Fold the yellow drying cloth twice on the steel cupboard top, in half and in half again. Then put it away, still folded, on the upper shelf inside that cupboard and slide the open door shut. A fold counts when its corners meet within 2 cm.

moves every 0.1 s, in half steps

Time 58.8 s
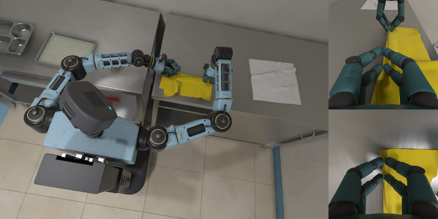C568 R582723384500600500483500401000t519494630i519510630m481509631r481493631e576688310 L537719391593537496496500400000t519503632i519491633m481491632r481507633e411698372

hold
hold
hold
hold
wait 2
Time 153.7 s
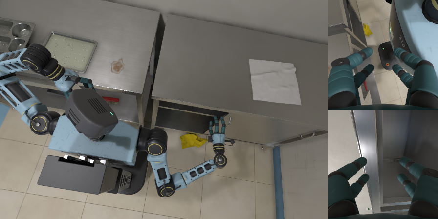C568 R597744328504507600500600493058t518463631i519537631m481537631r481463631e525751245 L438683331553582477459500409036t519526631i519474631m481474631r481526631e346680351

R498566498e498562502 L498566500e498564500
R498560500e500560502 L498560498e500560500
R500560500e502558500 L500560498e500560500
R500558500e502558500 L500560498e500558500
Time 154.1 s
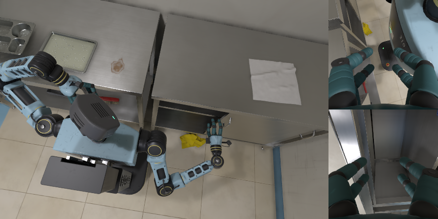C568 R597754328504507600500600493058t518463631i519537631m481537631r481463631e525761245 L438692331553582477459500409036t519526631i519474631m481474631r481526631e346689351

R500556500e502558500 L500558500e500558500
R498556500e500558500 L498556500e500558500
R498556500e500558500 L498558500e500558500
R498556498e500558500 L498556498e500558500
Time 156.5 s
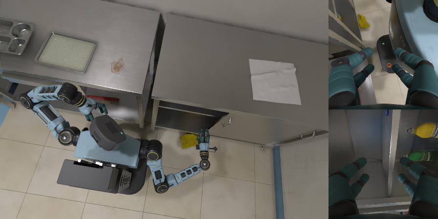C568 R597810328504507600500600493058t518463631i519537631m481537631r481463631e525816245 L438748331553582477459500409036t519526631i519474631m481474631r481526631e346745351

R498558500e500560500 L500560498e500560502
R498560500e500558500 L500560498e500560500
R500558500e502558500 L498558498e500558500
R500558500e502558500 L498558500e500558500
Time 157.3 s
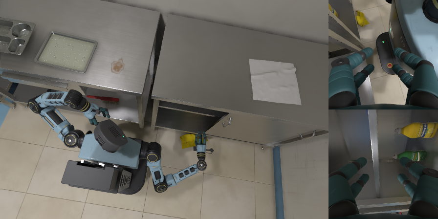C568 R597827328504507600500600493058t518463631i519537631m481537631r481463631e525834245 L438765331553582477459500409036t519526631i519474631m481474631r481526631e346763351

R498532498e502540498 L500532498e504538502
R498522500e502526500 L500524498e502526500
hold
R500506500
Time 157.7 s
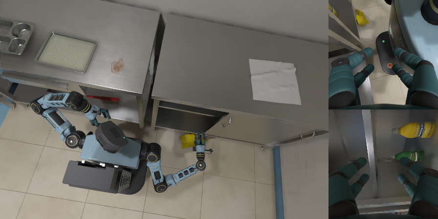C568 R597831328504507600500600493058t518463631i519537631m481537631r481463631e525840244 L438769331553582477459500409036t519526631i519474631m481474631r481526631e347768351

L498504500
hold
hold
hold
R498524496491502516500t500505500i500495500m500495500r500505500
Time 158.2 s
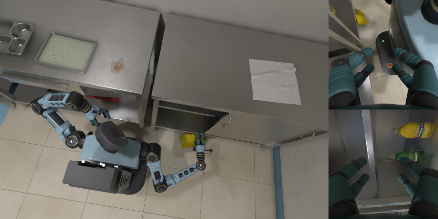C568 R597831328504507600500600493057t518463631i519537631m481537631r481463631e525840244 L438769331553582477459500409036t519526631i519474631m481474631r481526631e347768351

R496550494480504533500
R494576492468508552500t500505500i500495500m500495500r500505500
R492594490461512562500t500505500i500495500m500495500r500505500
R489604488455518566500i500495500m500495500r500505500e507468472
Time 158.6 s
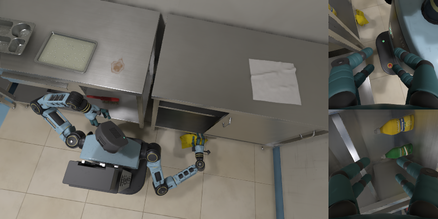C568 R596843327504524597473594478045t518470631i519531631m481531631r481469631e526835240 L438769331553582477459500409036t519526631i519474631m481474631r481526631e347768351

R489608488453522568500t500505499i500492499m500492499r500508499e505482486
R491608488453528568500t500501500i500498500m500498500r500502500e508492494
R491608488453532566500t500505499i500492498m500492498r500508498e510496500
R491608488451536564500t500499500i500501500m500501500r500499500e512498501
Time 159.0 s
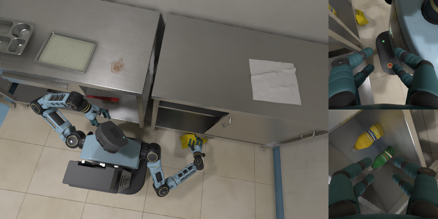C568 R595861325503548588438570464035t518474630i519525630m481525630r481475630e527833238 L438769331553582477459500409036t519526631i519474631m481474631r481526631e347768351

R492608490451540562500e520492501
R492608492451544558500t500498501i500504501e528488499
R492608492450548554500i500502501
R492610494452552552500
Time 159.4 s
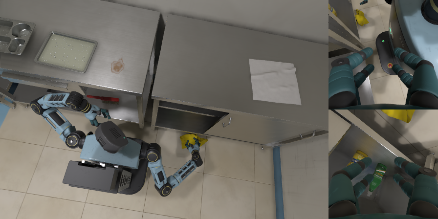C568 R593878324502570572412536468040t518472631i519528631m481527631r481473631e530832239 L438769331553582477459500409036t519526631i519474631m481474631r481526631e347768351

R492610498452554548500
R492608502452558544500
R492608504452560540500
R492608504452564536500
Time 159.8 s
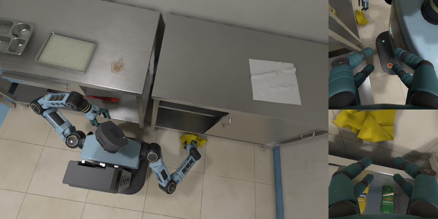C568 R592896324502586551401507491040t518472631i519528631m481528631r481473631e537832242 L438769331553582477459500409036t519526631i519474631m481474631r481526631e347768351

R494608506451566532500
R494608506449568528500
R494608506449570524500
R492606506451570518500
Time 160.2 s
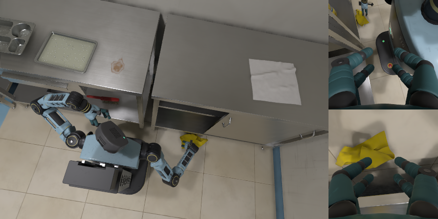C568 R591914324501596526404493527040t518472631i519528631m481528631r481473631e544837252 L438769331553582477459500409036t519526631i519474631m481474631r481526631e347768351

R494604506453570514500
R494592506456562508500
R494576506464552506500
R496550504476534501500
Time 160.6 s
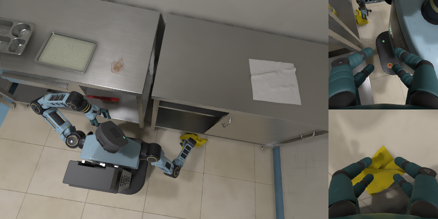C568 R590929325500600504418497558039t518472631i519528631m481528631r481473631e546844266 L438769331553582477460500409036t519526631i519474631m481474631r481526631e347768351

hold
hold
R498502500498502500500
hold
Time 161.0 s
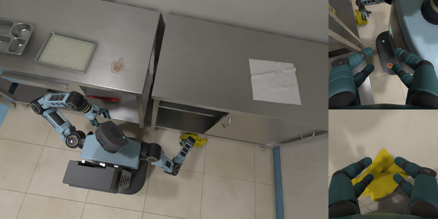C568 R590931325500600500422500562039t518472631i519528631m481528631r481473631e546845270 L438769331553582477459500409036t519526631i519474631m481474631r481526631e347768351

hold
R500498500
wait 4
R502500500
hold
hold
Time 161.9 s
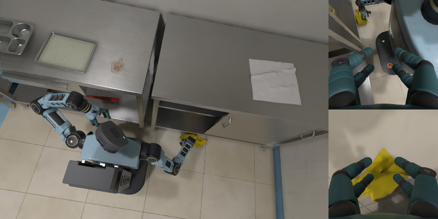C568 R590931325500600500422500562039t518472631i519528631m481528631r481473631e547845270 L438769331553582477459500409036t519526631i519474631m481474631r481526631e347768351

hold
R506516504496488502500
R514536509492474504500
R519556511490466506500
R519564511490466506500
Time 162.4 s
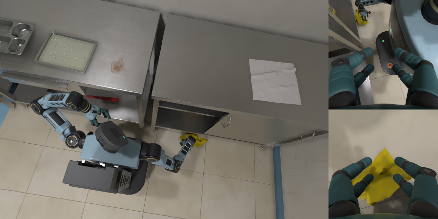C568 R591936326498600497416500554039t518472631i519528631m481528631r481473631e549845276 L438769331553582477459500409036t519526631i519474631m481474631r481526631e347768351

R514562507
R506556504
R502538500
R500522500500498498500
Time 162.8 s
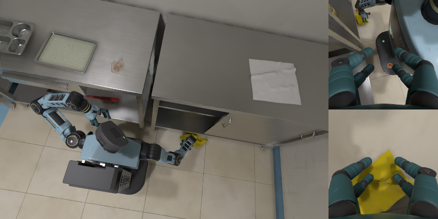C568 R593945327496600494411499546039t518472631i519528631m481528631r481473631e550846287 L438769331553582477459500409036t519526631i519474631m481474631r481526631e347768351

R500508500500498498500
hold
hold
hold
R500500500
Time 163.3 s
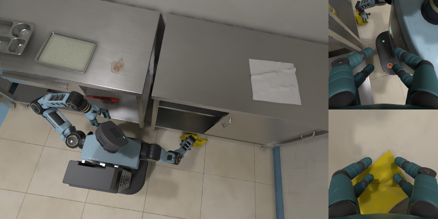C568 R593946327497600494411500545039t518472631i519528631m481528631r481473631e550846288 L438769331553582477459500409036t519526631i519474631m481474631r481526631e347768351

R500506500
R500510500
R500512500
R500514500
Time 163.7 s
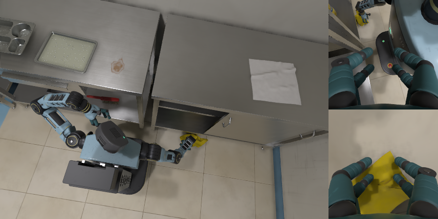C568 R593948327497600494411500545039t518472631i519528631m481528631r481473631e550846289 L438769331553582477459500409036t519526631i519474631m481474631r481526631e347768351

R500514500
R500514500
R500514500
R500514500
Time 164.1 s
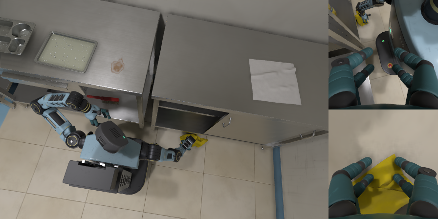C568 R593950327497600494411500545039t518472631i519528631m481528631r481473631e550846292 L438769331553582477459500409036t519526631i519474631m481474631r481526631e347768351

R500514500
R500498500
Rm500500501
Rr500498501
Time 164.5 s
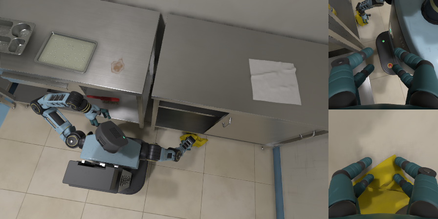C568 R593950327497600494411500545039t518472631i519528631m481528631r481473631e550846293 L438769331553582477459500409036t519526631i519474631m481474631r481526631e347768351

hold
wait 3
R500502500
R500504500
hold
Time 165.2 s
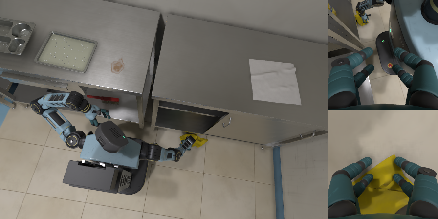C568 R593950327497600494411500545039t518472631i519528631m481528631r481472631e550846293 L437769331553582477459500409036t519526631i519474631m481474631r481526631e347768351

R498504500m500501501
hold
hold
Rt500505500i500495500m500495500r500505500
hold
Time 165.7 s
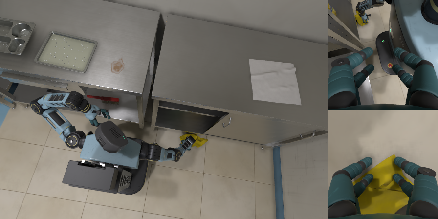C568 R593950327497600494411500545035t518475631i519526631m481527631r481473631e550846293 L437769331553582477459500409036t519526631i519474631m481474631r481526631e347768351

R498506500t500505500i500495500m500495500r500506500
Rt500505500i500495500m500495500r500506500
Rt500505500i500495500m500495500r500506500
R498506498t500505500i500495500m500499500r500506500
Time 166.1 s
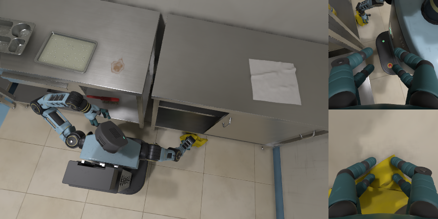C568 R593950327497600494411500545023t518481631i519520631m481526631r481476632e550846293 L437769331553582477459500409036t519526631i519474631m481474631r481526631e347768351

Rt500505500i500495500r500506500
Rt500505500i500495500r500502499
Rt500505500i500495500m500499500
Rt500505500i500495500m500499500
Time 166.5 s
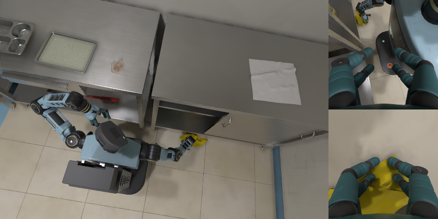C568 R593950327497600494411500545012t518487631i519515631m481527631r481476631e550846293 L437769331553582477459500409036t519526631i519474631m481474631r481526631e347768351

Rt500505500i500495500r500501500
Rt500505500i500495500
Rt500505500i500495500r500501500
Rt500505500i500495500
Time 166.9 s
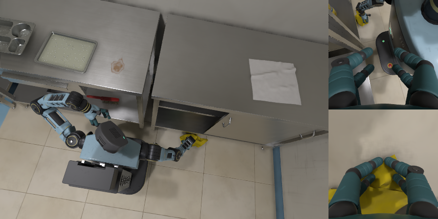C568 R593950327497600495411500545000t518493631i519509631m481527631r481476631e550846294 L437769331553582477459500409036t519526631i519474631m481474631r481526631e347768351

Rt500505500i500495500
Rt500506500i500495500
Ri500494499
Rt500505499i500493499
Rt500505497i500493497m500496499r500504499
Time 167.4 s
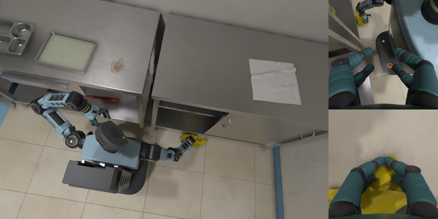C568 R593950327497600495411500545000t518496633i519508633m481527631r481476631e550846294 L437769331553582477459500409036t519526631i519474631m481474631r481526631e347768351

Rt500512494i500484492m500486497r500514496
Rt500504498i500492498m500495500r500505500
Rm500501501r500503501
Rt500504499r500501502
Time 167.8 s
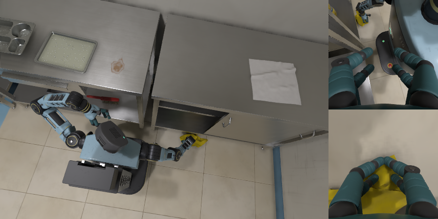C568 R593950327497600494411500545000t518495632i519507633m481523630r481483630e550846294 L437769331553582477459500409036t519526631i519474631m481474631r481526631e347768351

Rm500504501r500503501
Rr500504501
Rr500505500
Rr500505500
Rt500506497i500491496m500498500r500503499
Rt500513493i500480490m500486496r500514494
Rt500520489i500470482m500475491r500524488
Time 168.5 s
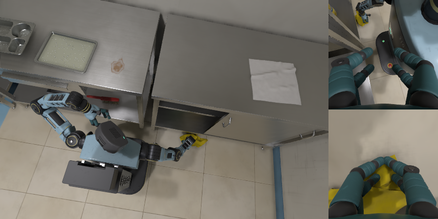C568 R593950327497600494411500545000t518496632i519507633m481523630r481488630e550846294 L437769331553582477459500409036t519526631i519474631m481474631r481526631e347768351

Rt500523485i500465476m500471487r500527484
Rt500523486m500480491r500519489
Rr500515491
Ri500465477
Rr500514491
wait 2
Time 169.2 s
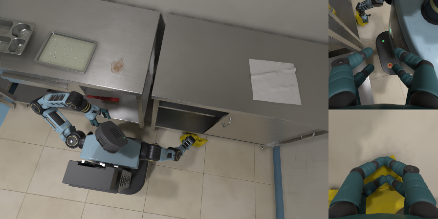C568 R593951327497600494411500545000t518497632i519506633m481510627r481500625e550846294 L437769331553582477459500409036t519526631i519474631m481474631r481526631e347768351

R500480498t500518488i500469480m500487493r500511493
R500456498t500502496i500489492m500498500r500496501
R502434498502498500500t500486499i500513498m500512503r500479505
R504424500504494500500t500477500i500522499m500518504r500473505
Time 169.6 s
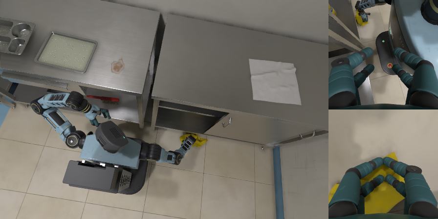C568 R594944327497600494411500545004t518490630i519510631m481515629r481490628e550846287 L438769331553582477459500409036t519526631i519474631m481474631r481526631e347768351

R516434501512482501500i500521500
R530448503520466501500t500487500
R542464504528454501500
R550476506532448499500
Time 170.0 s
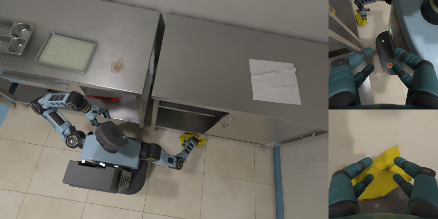C568 R598937327497600504404496528039t518473631i519527631m481528631r481472631e553843279 L438769331553582477459500409036t519526631i519474631m481474631r481526631e347768351

R554482505534446496500
R556484507534446494500
R552486506534448490500
R548488506530452489500
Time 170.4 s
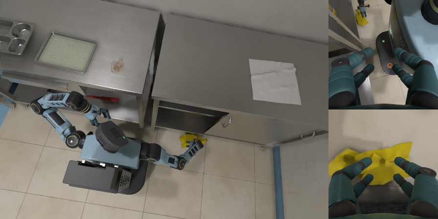C568 R606934329496598521400496499039t518472631i519528631m481528631r481472631e556841279 L438769331553582477459500409036t519526631i519474631m481474631r481526631e347768351

R534490504522466491500
hold
hold
hold
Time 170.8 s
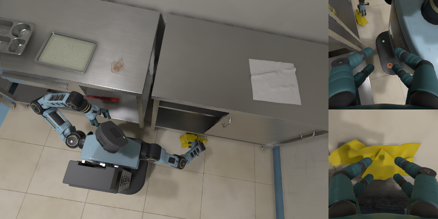C568 R610933329496596527401500487039t518472631i519528631m481528631r481472631e557840280 L438769331553582477459500409036t519526631i519474631m481474631r481526631e347768351

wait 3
Re496508496 L498504498
L498510498
Re497518482 L498520498e500520500
R500496498e501524472 L498528500e500530500
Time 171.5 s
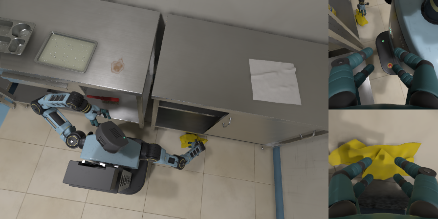C568 R610934329496596527401500487039t518472631i519528631m481528631r481472631e556841279 L438771331553582477459500409036t519526631i519474631m481474631r481526631e346769351

Re502530464 L498538500e502540500
Re504534462 L500544500e502546500
Re504536464 L500550498e500550500
Re504538464 L500552498e500554500
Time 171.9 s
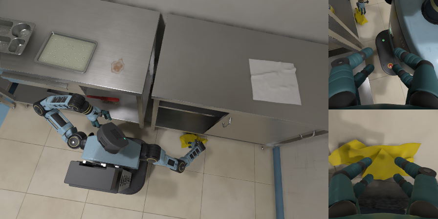C568 R610933329497596527401500488039t518472631i519528631m481528631r481472631e557846274 L438777331553582477459500409036t519526631i519474631m481474631r481526631e347776351

Re506538466 L498554498e500556500
Re507538470 L498554498e500554500
Re507536474 L498550498e500552500
R500500502e505532478 L498546498e500546500
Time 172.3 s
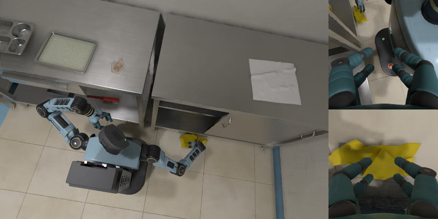C568 R610933329497596527401500488039t518472631i519528631m481528631r481472631e557852268 L438786331553582477459500409036t519526631i519474631m481474631r481526631e347784351

Re505528482 L498540498e500540500
L498532498e500532500
R500500500 L498522500e500522500
hold
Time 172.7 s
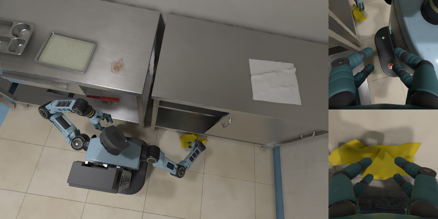C568 R610933329496596527401500488039t518472631i519528631m481528631r481472631e558856266 L438791331553582477459500409036t519526631i519474631m481474631r481526631e347790351

hold
L500502498
hold
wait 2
R499502518508494502500
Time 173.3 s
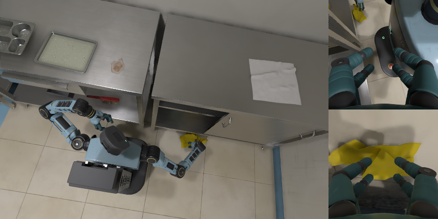C568 R610934329496596527401500488039t518472631i519528631m481528631r481472631e558856266 L438792331553582477459500409036t519526631i519474631m481474631r481526631e347791351

R498506536514488501500
R496510552520484503500
R497512556522482503500
R495520554520484503500
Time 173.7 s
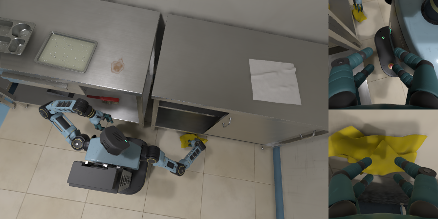C568 R609935336493594535402499480039t518472631i519528631m481528631r481472631e558858270 L438792331553582477459500409036t519526631i519474631m481474631r481526631e347791351

R494530548516488501500
R494538536
R495538526506498500500
R497528516
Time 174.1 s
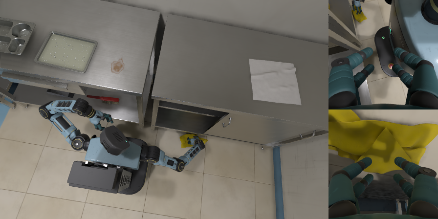C568 R608940343490591540403500475039t518472631i519528631m481528631r481472631e558860277 L438792331553582477459500409036t519526631i519474631m481474631r481526631e347791351

R498516508
hold
hold
hold
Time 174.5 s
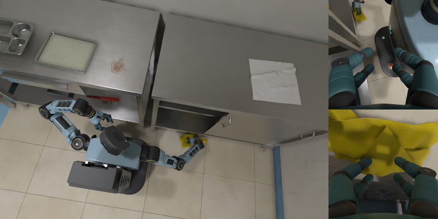C568 R608943344490591541403500475039t518472631i519528631m481528631r481472631e558861279 L438792331553582477459500409036t519526631i519474631m481474631r481526631e347791351

hold
R500500500
R500504500
R500508500
R498512500
R498512500
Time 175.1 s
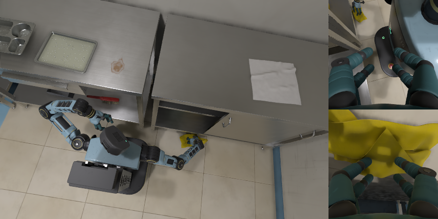C568 R608944344490591541403500476039t518472631i519528631m481528631r481472631e558861280 L438792331553582477459500409036t519526631i519474631m481474631r481526631e347791351

R498512500
R500512498
R500512500
R500512500
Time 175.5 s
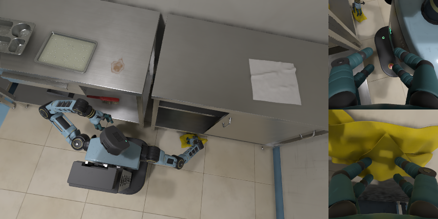C568 R608946343490591541403500476039t518472631i519528631m481528631r481472631e558862282 L438792331553582477459500409036t519526631i519474631m481474631r481526631e347791351

R500512500
R498512500
R498512500
R498512500
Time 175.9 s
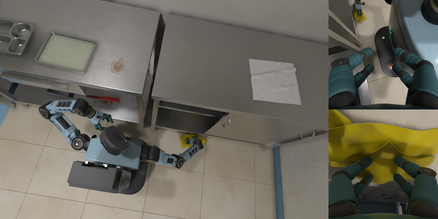C568 R608948344490591541403500475039t518472631i519528631m481528631r481472631e557862283 L438792331553582477459500409036t519526631i519474631m481474631r481526631e347791351

R500512500
R498512498
R500500500t501499501
hold
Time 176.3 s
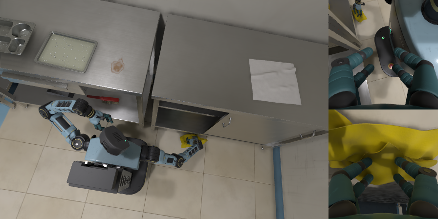C568 R608949344491591541403501476039t518473630i519528631m481528631r481472631e557862284 L437792331553582477459500409036t519526631i519474631m481474631r481526631e347791351

hold
R498500498
Rt500498501
hold
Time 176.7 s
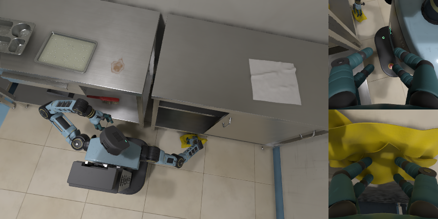C568 R608948344490591541403501475039t518473631i519528631m481528631r481472631e557862284 L438792331553582477459500409036t519526631i519474631m481474631r481526631e347791351

Rt500500501i500499500m500499500r500501500
Rt500505500i500495500m500495500r500504500
R498504500t500506499
Rt500507499i500495500m500495500r500504500
Ri500495500m500495500r500504500
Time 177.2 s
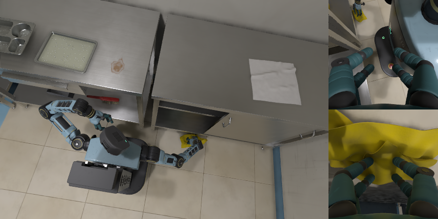C568 R608948344491591541403501475032t518476631i519524631m481524631r481476631e557862284 L438792331553582477459500409036t519526631i519474631m481474631r481526631e347791351

Rt501500500i500495500m500495500r500504500
Rt500499500i500495500m500495500r500504500
Ri500495500m500495500r500504500
Ri500495500m500495500r500504500
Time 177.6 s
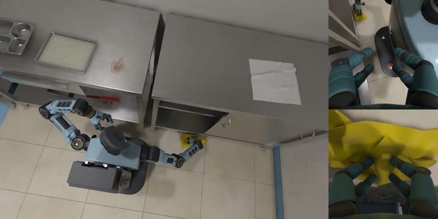C568 R608948344491591541403501475027t518476631i519519631m481518631r481480631e557862284 L438792331553582477459500409036t519526631i519474631m481474631r481526631e347791351

R498502498i500495500m500495500r500504500
Ri500495500m500495500r500504500
Ri500495500m500495500r500504500
Ri500494500m500495500r500504500
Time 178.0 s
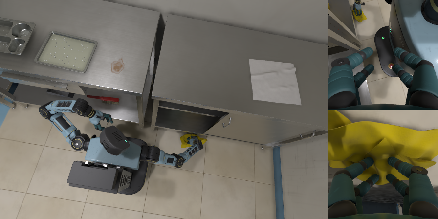C568 R608948344491591541403501476023t518475631i519515631m481512631r481484631e557862284 L438792331553582477459500409036t519526631i519474631m481474631r481526631e347791351

Rm500495500r500504500
Ri500494499m500495500r500504500
Ri500493499m500495500r500504500
Rm500495500r500499500
